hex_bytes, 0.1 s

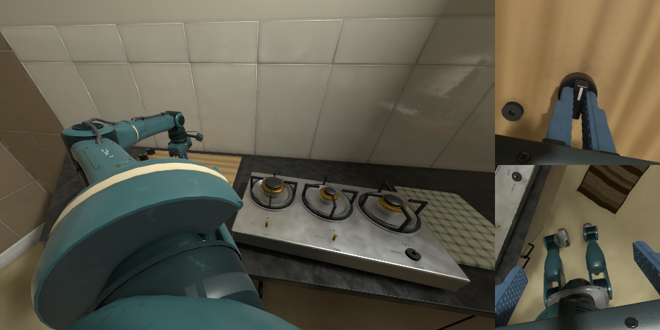R 377 13 4, 0 100 0, 50 0 -87, 110. L -279 419 614, 0 100 0, -14 0 -99, 11. Base. Head 60 34. Camera 493, 0 56 83, 100 0 0

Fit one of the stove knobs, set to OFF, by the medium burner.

8008008008008008000008BF80A78180780079BFEE800800800800800
